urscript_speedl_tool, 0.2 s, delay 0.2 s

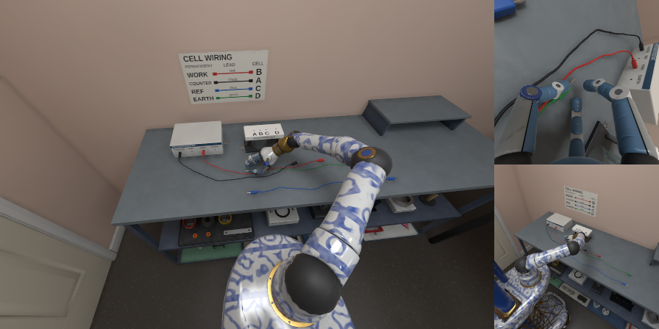R 19 696 568, -74 67 -5, -40 -37 84, 25, tips 0 -20 146, 18 10 147, -18 11 147. Base. Camera 726, 0 77 64, 100 0 0

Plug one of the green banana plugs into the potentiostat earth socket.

speedl(in_tool([-0.015, 0.043, 0.008, -0.01, 0.00, 0.03]), a=5)
rq_move(208)
set_thumb([0.000, 0.000, 0.000])
set_index([0.000, 0.000, 0.000])
set_middle([0.000, 0.000, 0.000])
set_base([0.000, 0.000, 0.00])
